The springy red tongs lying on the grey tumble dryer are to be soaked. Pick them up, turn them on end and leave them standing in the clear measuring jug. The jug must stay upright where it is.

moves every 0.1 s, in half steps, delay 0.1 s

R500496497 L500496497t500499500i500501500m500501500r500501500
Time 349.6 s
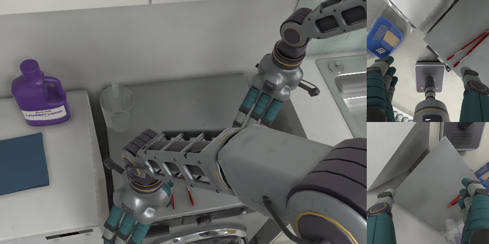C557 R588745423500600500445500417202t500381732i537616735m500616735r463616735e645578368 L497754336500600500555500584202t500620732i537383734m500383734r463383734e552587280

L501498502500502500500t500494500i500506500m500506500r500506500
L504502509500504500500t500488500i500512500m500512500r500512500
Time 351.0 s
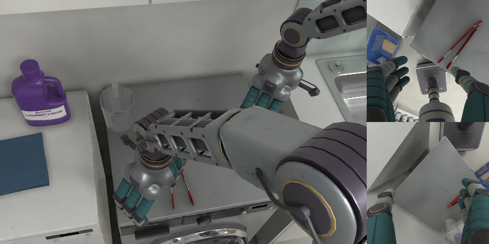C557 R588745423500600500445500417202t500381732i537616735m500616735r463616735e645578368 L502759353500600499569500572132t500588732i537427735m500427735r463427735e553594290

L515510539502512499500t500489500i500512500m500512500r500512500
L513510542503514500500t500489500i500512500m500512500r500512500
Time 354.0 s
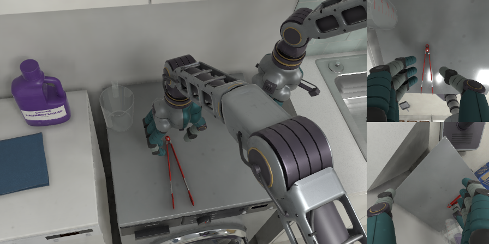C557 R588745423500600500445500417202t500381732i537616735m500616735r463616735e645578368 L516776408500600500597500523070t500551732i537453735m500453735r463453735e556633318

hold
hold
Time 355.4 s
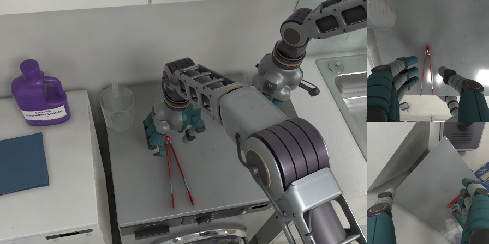C557 R588745423500600500445500417202t500381732i537616735m500616735r463616735e645578368 L516779408501600500597499523062t500547732i537457735m500456735r463456735e555635319

L499530496501502502500t500496500i500502500m500502500r500502500
L498530497t500500501i500500501m500500501r500500501
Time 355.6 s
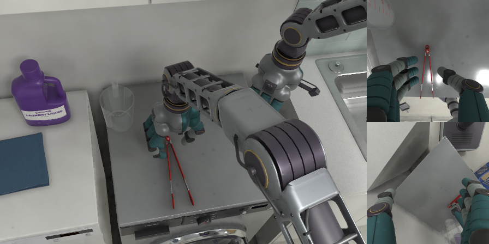C557 R588745423500600500445500417202t500381732i537616735m500616735r463616735e645578368 L516782408501600500597499523059t500545731i537458734m500458734r463458734e555637319

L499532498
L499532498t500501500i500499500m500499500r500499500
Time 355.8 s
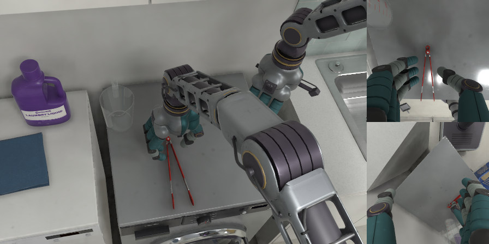C557 R588745423500600500445500417202t500381732i537616735m500616735r463616735e645578368 L516786408500600500598500522058t500544732i537458735m500458735r463458735e555639320

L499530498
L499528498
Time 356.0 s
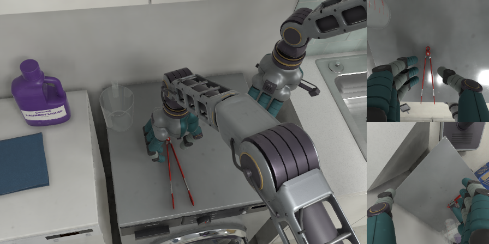C557 R588745423500600500445500417202t500381732i537616735m500616735r463616735e645578368 L515790408500600500598500522059t500545732i537458735m500458735r463458735e555642321

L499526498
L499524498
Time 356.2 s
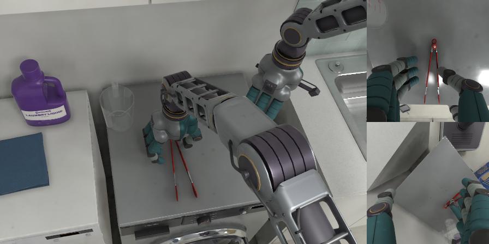C557 R588745423500600500445500417202t500381732i537616735m500616735r463616735e645578368 L515793408500600500598500522059t500545732i537457735m500457735r463457735e554645321

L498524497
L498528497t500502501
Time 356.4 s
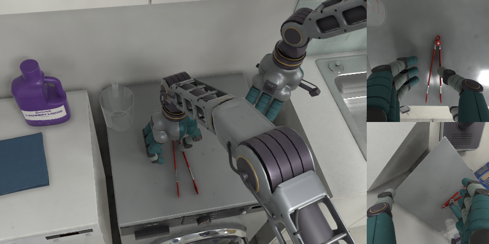C557 R588745422500600500445500417202t500381732i537616735m500616735r463616735e645578368 L515793409501600500598499522058t500544731i537457735m500457735r463457735e554646322

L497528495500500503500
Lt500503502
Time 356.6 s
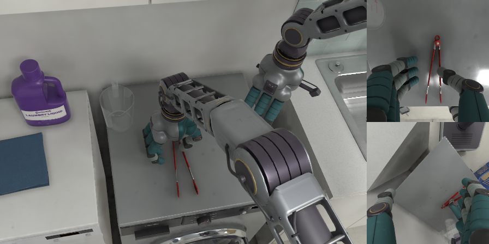C557 R588745422500600500445500417202t500381732i537616735m500616735r463616735e645578368 L516794409503600501598497521058t500543730i537457735m500457735r463457735e553647321

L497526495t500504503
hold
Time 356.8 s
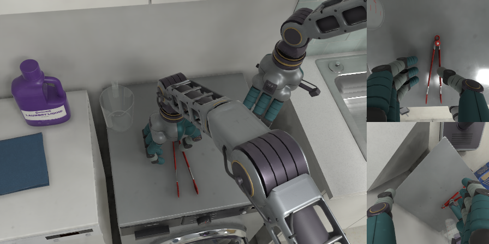C557 R588745422500600500445500417202t500381732i537616735m500616735r463616735e645578368 L515794409504600501598496521058t500543730i537457735m500457735r463457735e551648321

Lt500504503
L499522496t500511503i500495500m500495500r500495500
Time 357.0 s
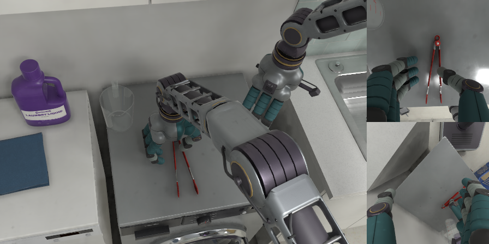C557 R588745422500600500445500417202t500381732i537616735m500616735r463616735e645578368 L515794409504600501598496521058t500544730i537457735m500457735r463457735e551648321

L497514495t500512503
L497504495t500513503
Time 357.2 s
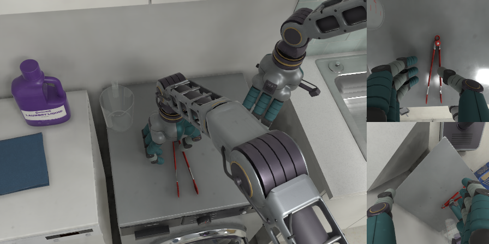C557 R588745422500600500445500417202t500381732i537616735m500616735r463616735e645578368 L515794409504600501598496521061t500545731i537455735m500455735r463455735e551648321

L500494497t500512503
L505484497t500510503
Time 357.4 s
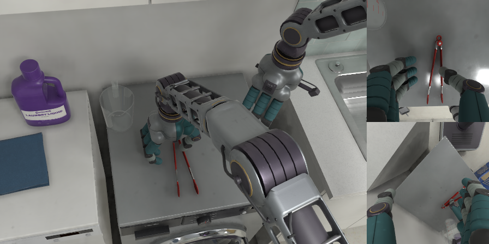C557 R588745423500600500445500417202t500381732i537616735m500616735r463616735e645578368 L514793409503600501598497521070t500550732i537453735m500452735r463452735e551648321

L505474497
L504470495t500503501
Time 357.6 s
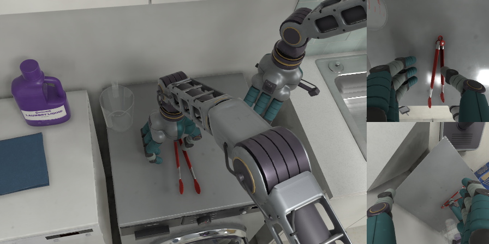C557 R588745423500600500445500417202t500381732i537616735m500616735r463616735e645578368 L515792409502600501598498521076t500557734i537452735m500452735r463452735e552646321

L499470496t500495498
L502478499t500493498
